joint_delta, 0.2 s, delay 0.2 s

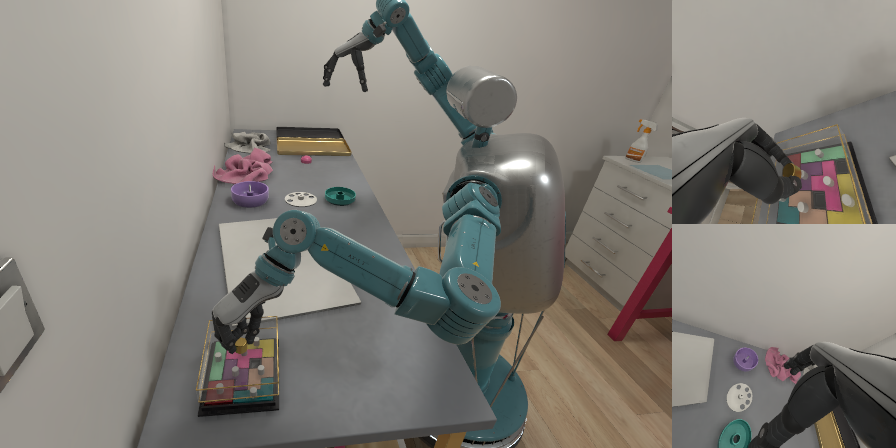R joints 151 -2 -74 54 86 -106 56, 543 16 407, 0 0 -100, 100 0 0, 96, tips 15 -12 123, 21 106 124, 4 106 125. L joints 142 102 -107 97 54 -87 56, 429 679 83, 0 0 -100, -43 -90 0, 8, tips 16 -30 124, 16 -61 126, 7 -45 62. Torso joints 130. Camera 127 1035 584, 32 -81 -50, -91 -41 7

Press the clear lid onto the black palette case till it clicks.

R499501500502500500501500 L534511452505485513506492t501487496i502513496m500500500
